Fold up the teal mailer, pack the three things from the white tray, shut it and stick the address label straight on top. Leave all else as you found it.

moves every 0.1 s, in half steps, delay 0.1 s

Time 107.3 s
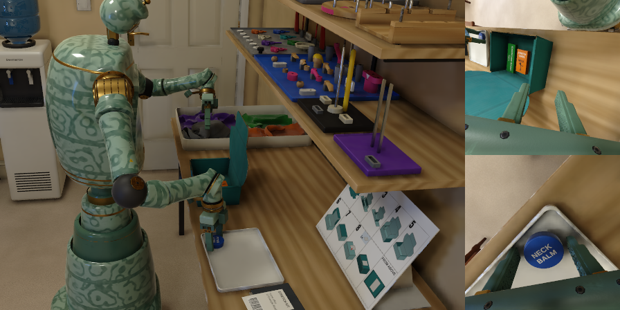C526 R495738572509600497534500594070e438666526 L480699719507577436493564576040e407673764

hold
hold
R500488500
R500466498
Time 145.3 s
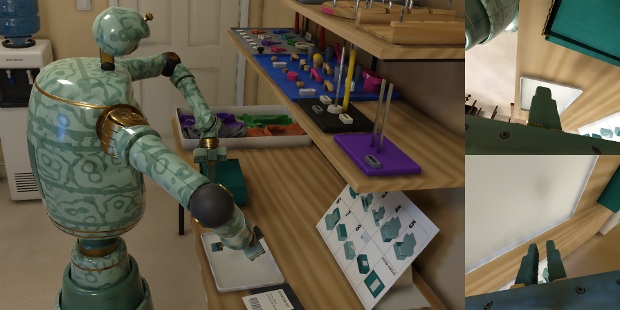C526 R525724548537563569445455570019e488640459 L490710615510585448597502523000e444624689

R453516413486490433505
R454510410482488434500
R458504406478488436504
R466500407476488437500e480498487
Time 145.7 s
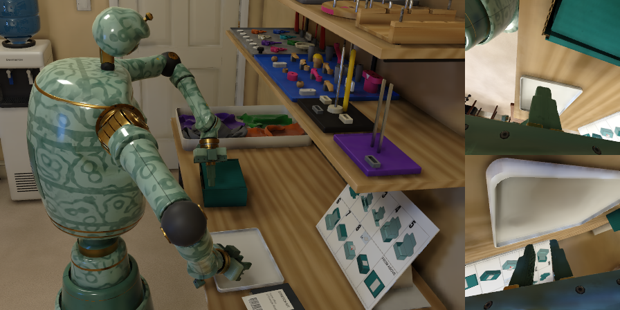C526 R516727531556549566428489569023e479641453 L490710615510585448597502523000e444624689

R474494409474486437503e485498492
R480488408472486437500
R487482407467486438500
R495474406465484442500
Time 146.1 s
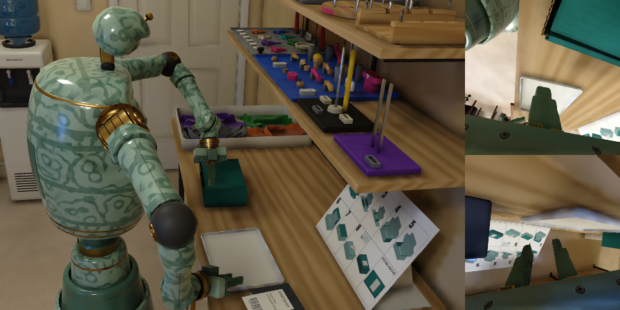C526 R510725510570530565429541557030e474640450 L490710615510585448597502523000e444624689

R503464405460482445500
R509454406455480452500
R513448405452478456500
R516444403452476458500
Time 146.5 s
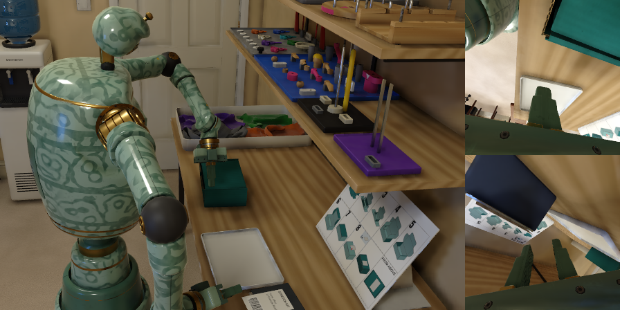C526 R510718493571524567443576533030e470633447 L490710615510585448597502523000e444624689

R511450407458474457500
R500460411465474456500
R494476434477480466500
R495490467490490484500
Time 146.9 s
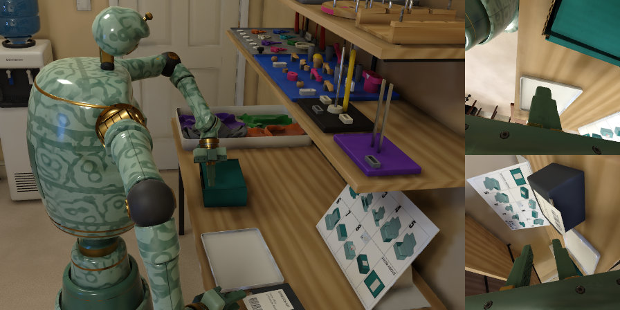C526 R512707471564524573471596495030e465624444 L490710615510585448597502523000e444624689

R499498492499498496500
hold
hold
R505520509503500496500
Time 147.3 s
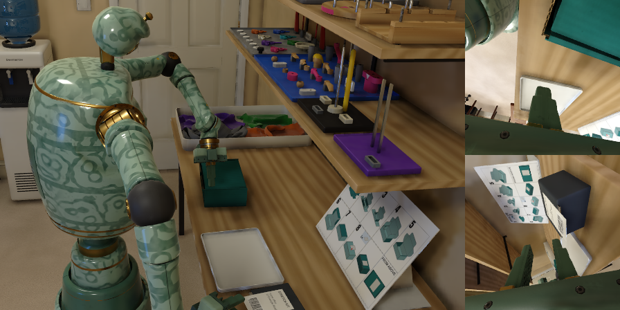C526 R512707469564522574475597492030e466625444 L490710615510585448597502523000e444624689

R510540516504500490500
R513550520504502488500
R513548520504502488500
R518542525504500488500
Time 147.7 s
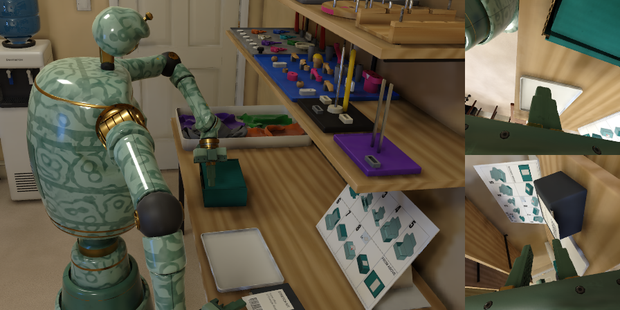C526 R513714471565518574480598494030e470634447 L490710615510585449597502523000e444624689

R525532532504500490500e524546524
R530522537
R532512538
R521504524
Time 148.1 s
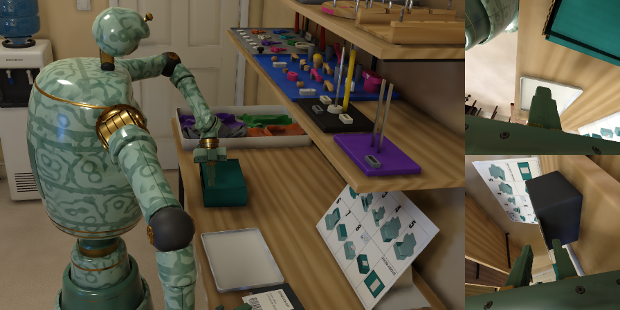C526 R518721478566511575487599496030e475644452 L490710615510585449597502523000e444625689

hold
hold
R500500500498500500470
R500500500
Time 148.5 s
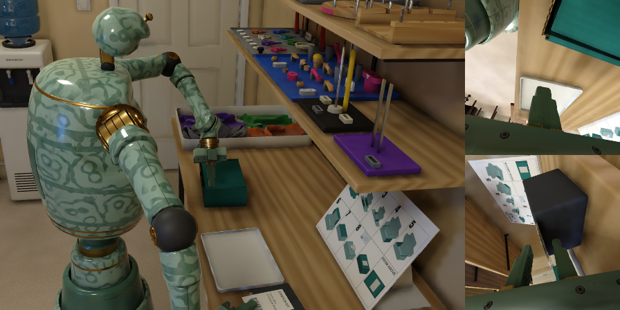C526 R521721481566512574486599496025e475644452 L490710615510585449597502523000e444624689

R498498500500500500500
hold
R498504500
hold
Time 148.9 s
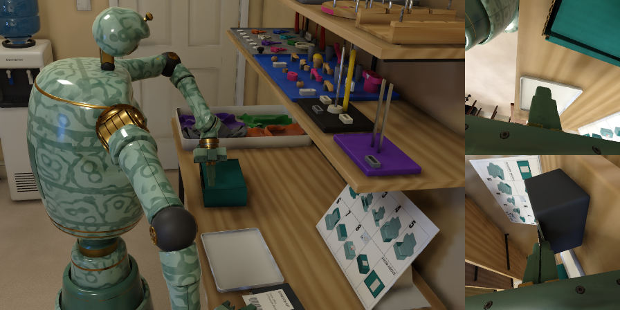C526 R521721481566511574487599496000e475644452 L490710615510585448597502523000e444625689

R498502500
R498496500499500504500
R498488500497500506500
R498482498497500508500
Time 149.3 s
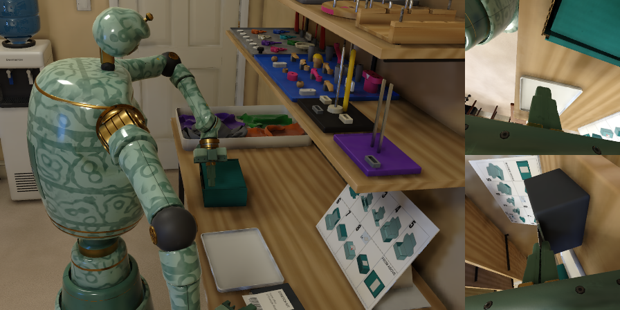C526 R521721481566512574486599496000e475643452 L490710615510585449597502523000e444625689

R498482498496500510500
R498482498496500510500
R498476498499500508500
R494460497499500506500
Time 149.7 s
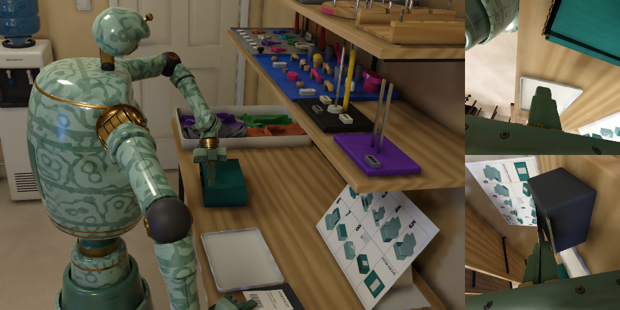C526 R521716480565518574479598494000e472635448 L490710615510585449597502523000e444625689

R487442492500500502500
R476442476501500496500
R466450460501498494500
R461460453503498494500
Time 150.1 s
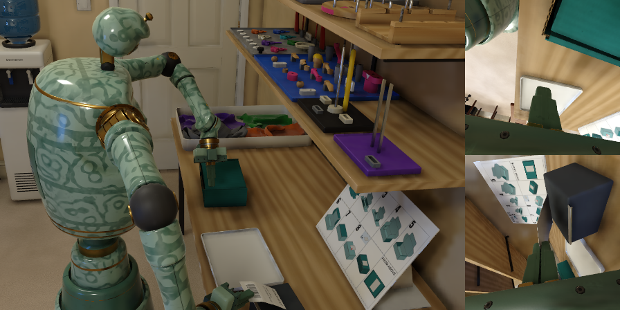C526 R518706477565518574480598494000e467627445 L490710615510585448597502523000e444624689

R460464457503500494500
R472478471503500494500
R489490490
hold
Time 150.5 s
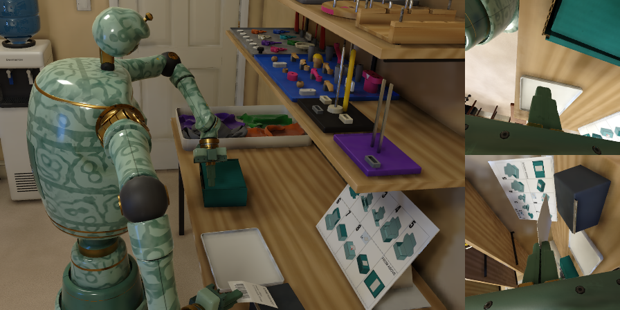C526 R511700470565515574483598495000e463622443 L490710615510585448597502523000e444625689

hold
hold
hold
R495502546500502500500 L507496546500502498500
R489504591 L518492590
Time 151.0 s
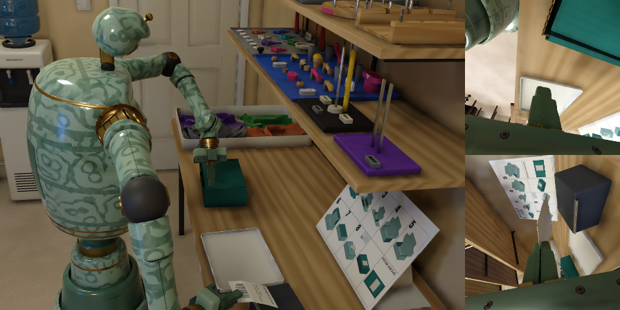C526 R511700470566515574483598495000e463622443 L490710615510585448597502523000e442625691

R486504613500502500500 L522490615501504496500
R486506613 L524490613503506496500
R488510614500502500500 L527488610503506496500e464504521
R488512614 L527488608503504496500e471502516
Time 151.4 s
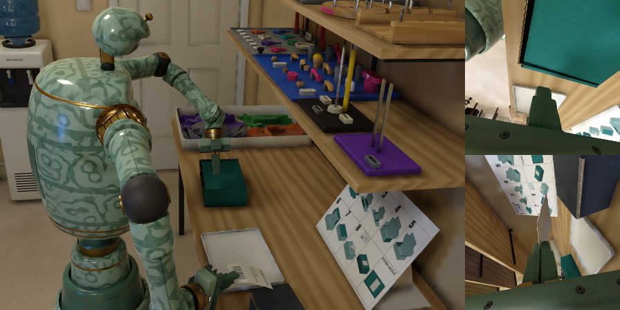C526 R509701490567515573483599496000e463622444 L494708636511585449598500520000e434627697

R490510614 L527490610503504496500e478506511
R490510614500500498500 L525494609503504496500e487510506
R490510614 L525492609503504496500e493508503
R488508612500502500500 L523492607503504496500e502510498
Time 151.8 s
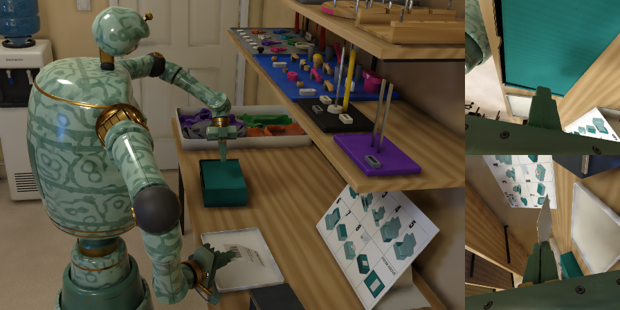C526 R507704514568514572484599496000e469630446 L500706659511586450598497517000e429629699

R484504613e547560536 L522492603503504496500e509518493
R482504613500502502500 L518494588e508526491
R484504613500504500500 L510498554500502498500e507522493
R484504611 Le500510498
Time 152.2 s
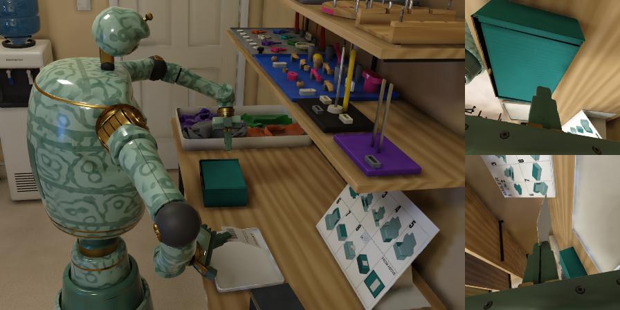C526 R504705538569514571484599496000e479643454 L504705680512586450599495514000e430632699

R486502611500504500500
R488498612 L498500498502498500500
R486496611500504502500e527570581 L500498500
R486494613500504502500e524570591
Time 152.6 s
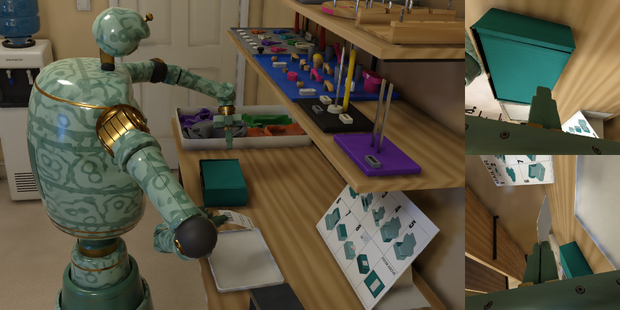C526 R502706562571514569484599497000e486659467 L504705682512586450599494514000e430634698

R486496613498504500500e515568598
R486496613498504500500e506566600
R487494609500504500500e500558601
R487494609500504502500e494550602
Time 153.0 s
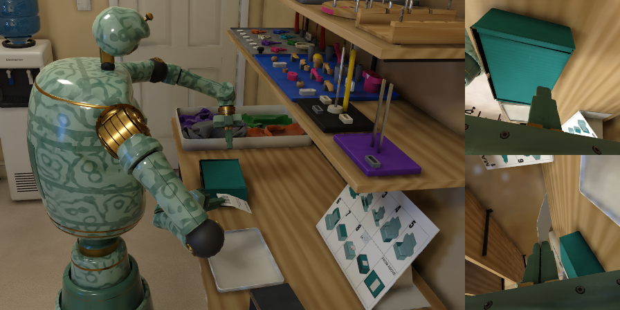C526 R499705586573514567484599497000e490674488 L505705682512586450599494514000e430633698

R488494610500504502500e489544606
R488494610500504500500e483536607
R488496612500504500500e478530610
R486498613500504502500e474520613
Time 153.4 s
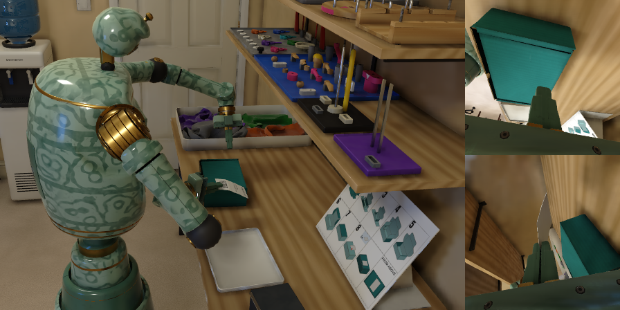C526 R497704609575515565483599497000e488683510 L504705682512586450599494514000e430633698

R486498613500504502500e470512613
R486498613500504500500e468502610
R488500614500504500500e464494610
R490502610e463486605
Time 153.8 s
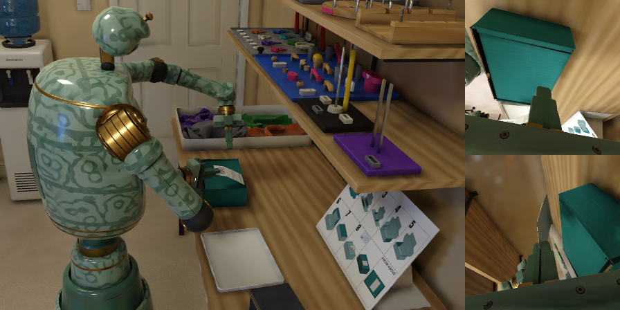C526 R494704636577515562483599498000e479686540 L505705682512586450599494514000e430633698

R490500602500502500500e462480597
R492498586500502500500e464476583
R496498550
R499498518
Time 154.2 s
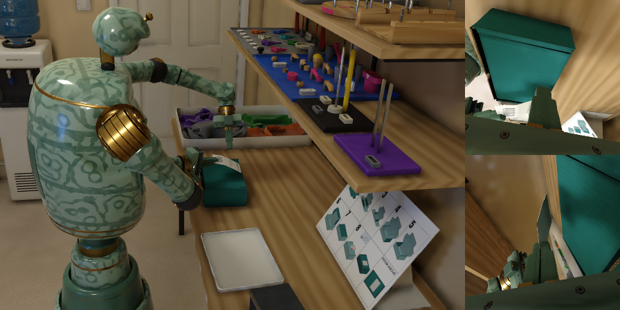C526 R492704655579515560483599498000e473683555 L504705682512586450599494514000e430633698

hold
hold
hold
hold
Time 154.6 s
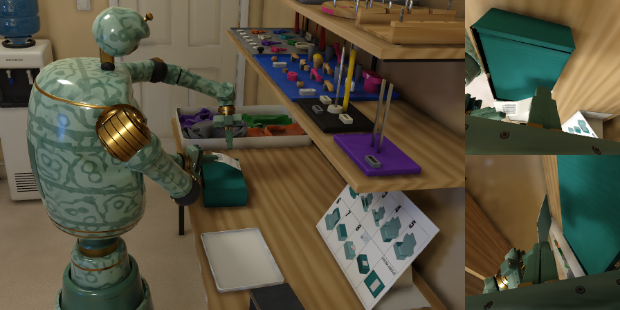C526 R492704657579515560483598498000e472682557 L505705682512586450599494514000e430633698

R498518500
R498536500500498500500 L501500494
R494536499 L505508468
R494526499 L512516439
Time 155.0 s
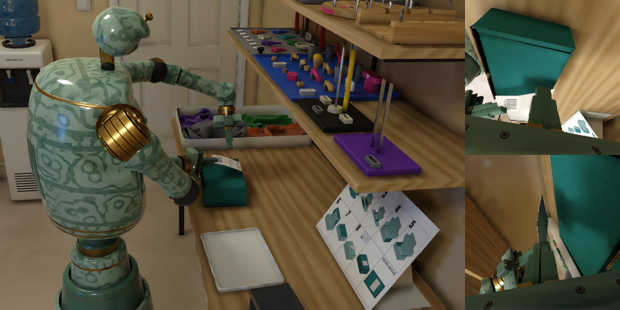C526 R492708657578515560483598498000e471682557 L505705682512586450599494514000e430633698

R492522499 L516522426
R492522497 L516526428
R490524496e491500507 L513540433
R490522498e492496509 L510550441
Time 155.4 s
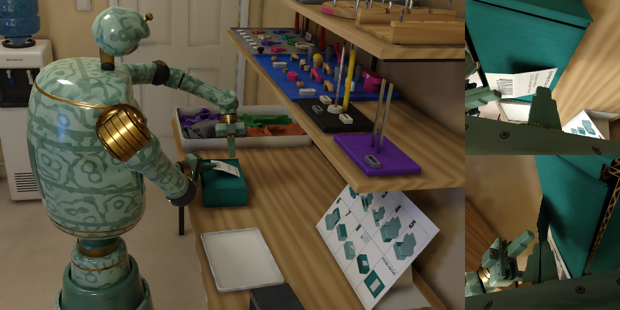C526 R490714657578515561483598498000e468683558 L508710667512586450599494514000e434637695

R494514499e497498508 L506544464
L502528490
L498522500
L498518500
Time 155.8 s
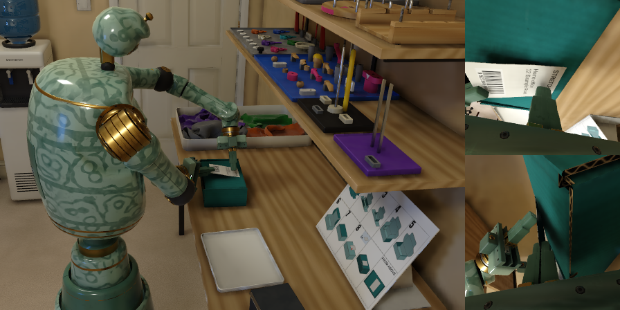C526 R489716657578515561483598498000e467683559 L509718660512586450599494514000e437641693

hold
L498508500
hold
hold
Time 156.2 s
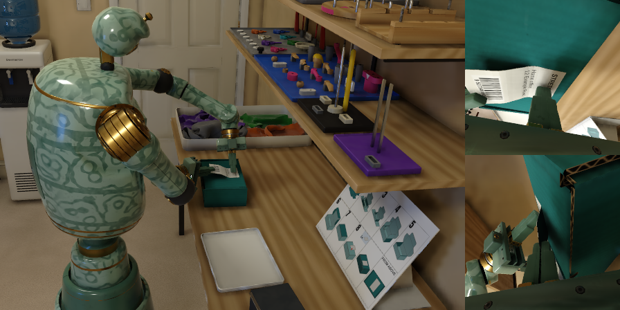C526 R489716657578515561483598498000e467682559 L509720660512586450599494514000e437642692

R500498500500500500514
R500496500500500500509
hold
R496498497
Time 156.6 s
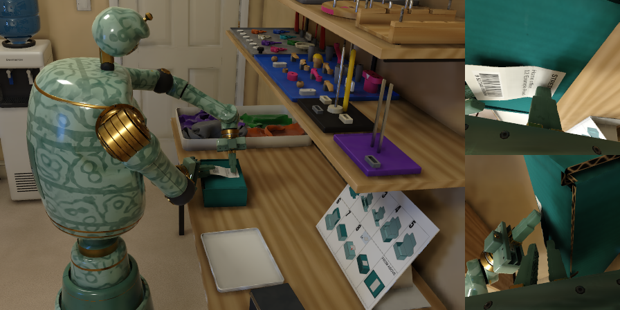C526 R489716657578515561483598498008e467683559 L509720660513586450599494514000e437642692

R481496481
R463492466502498502500
R456496471503488517500
R454504486505474533500
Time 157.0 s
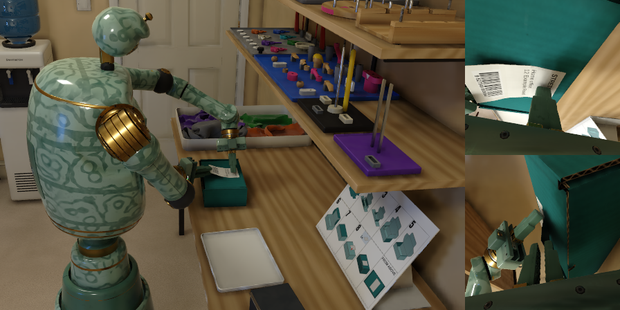C526 R484715652577516562480598498008e469686553 L509720660513586450599494514000e437642692

R454514499506468541500e551492462
R457524503506468541500
R475540504504478527500
R493552503502490512503
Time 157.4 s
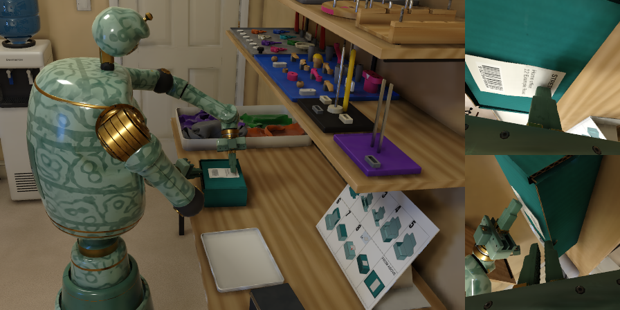C526 R476718652558531576458590495008e476685547 L509720660513586450599494514000e437642692

R506540501499498504503
R510516502500500500489
R518508501
R518500503
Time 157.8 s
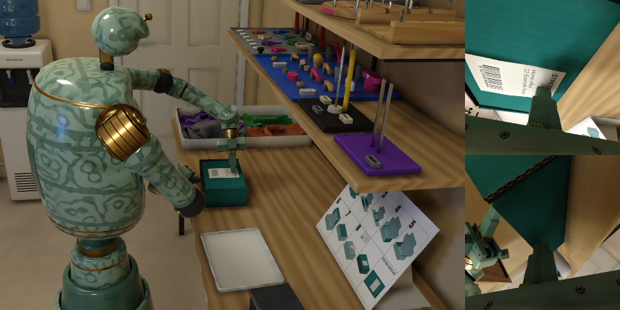C526 R476725652553533578453588495000e476685547 L509720660513586450599494514000e437642692

hold
L496506499
L482506499
L466506497e479490517
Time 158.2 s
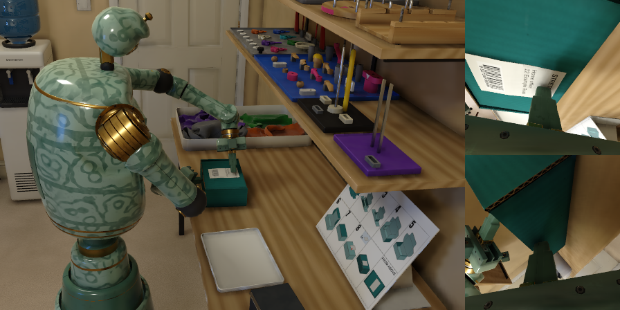C526 R477725652553533578453588494000e477685547 L509720660513586450599494515000e436642692

L458506495
L458504495
L458504497
L460502496
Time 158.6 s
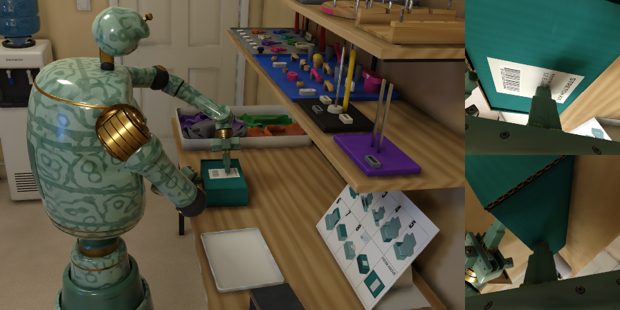C526 R477725652553533578453588495000e477684547 L502720660513586451599493514000e431640696

L461502494
L461502494
L461500494
L462500494
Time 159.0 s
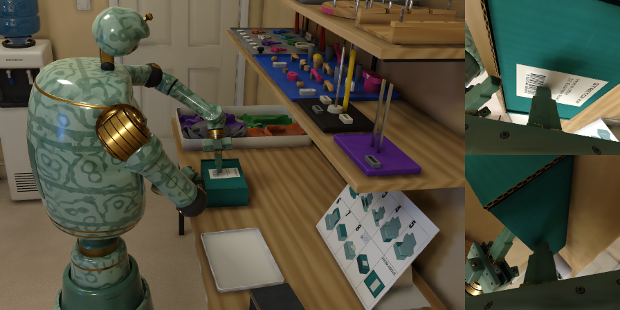C526 R478725652553533578453588495000e477684547 L493720659513586451599493514000e423638701

L464500494
L468498497
L480498497
L492494497
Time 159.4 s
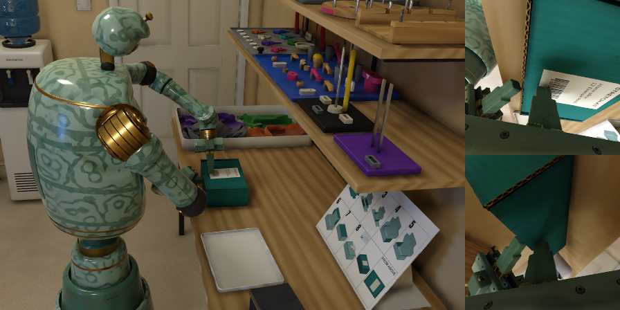C526 R478725652553533578453588495000e477684547 L486720658513586451599494514000e418638703

L498480500e499482504
R499494496 L499460506
R487466478 L499442530
R478436458500500500514e522500461 L499436557500500500524
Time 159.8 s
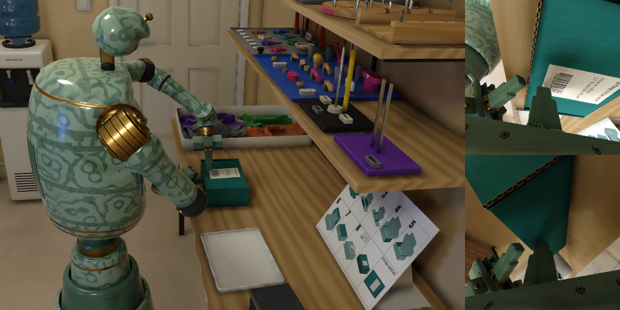C526 R478725652553533578453588495000e477685547 L486716658512586450599494514000e418635703

R489420444500500500507e535496449 L506438574
R512418435500500500527e542492440 L518446580500500500534
R538432429e548486431 L528450579
R553442423500500500530e553476423 L529450582500500502523
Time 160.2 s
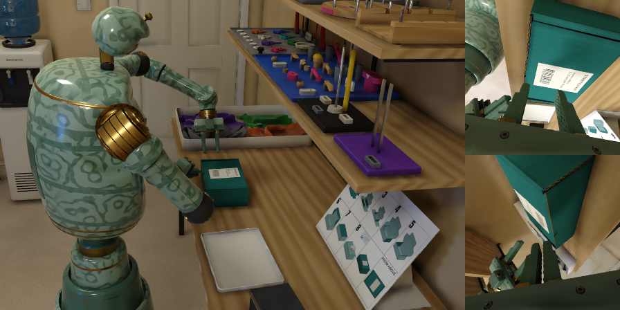C526 R477708639552534578453588494027e486683532 L488702675513586450599494515047e414629705

R559448424e551468421 L529450582
R560448427502502498521e549462421 L530454578
R560450429e543456420 L519472548
R556456430e537454421
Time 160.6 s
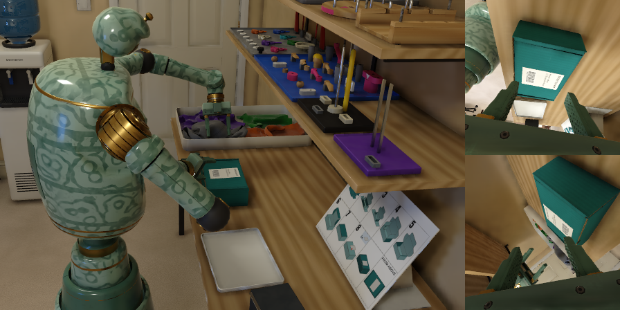C526 R489697624553533578453588494070e496675516 L494693691512586450599494515070e419626704

R536472453500500500500
R515488482
hold
hold
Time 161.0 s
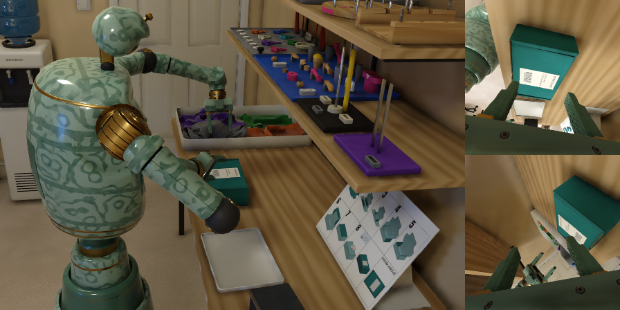C526 R495693616553533578453588494070e500671509 L495692692512586450599495514070e419626704

hold
hold
hold
hold
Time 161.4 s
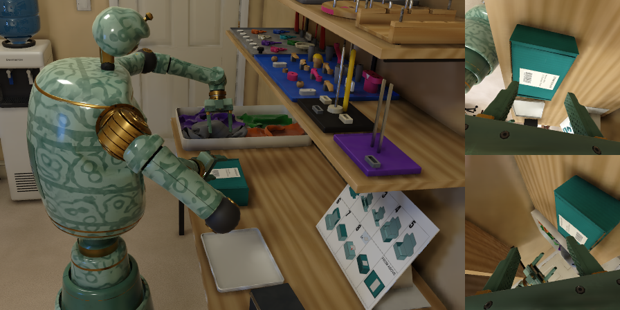C526 R495693616553533578453588494070e499671509 L495692692512586450599495515070e419626704

hold
hold
hold
hold
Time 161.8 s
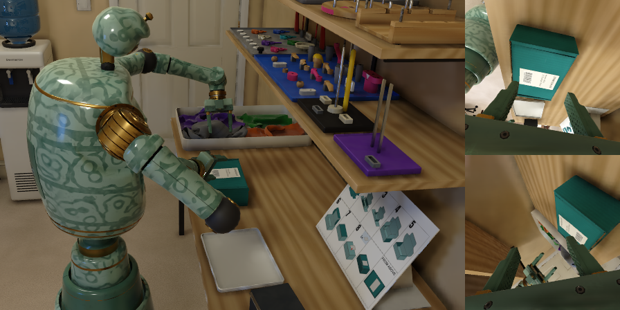C526 R495693616553533578453588494070e499671509 L495692692512586450599495515070e419626704

hold
hold
hold
hold
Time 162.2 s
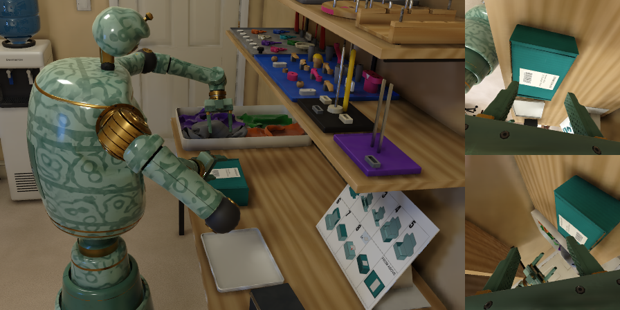C526 R495693616553533578453588494070e499671509 L495692692512586450599495515070e419626704

done
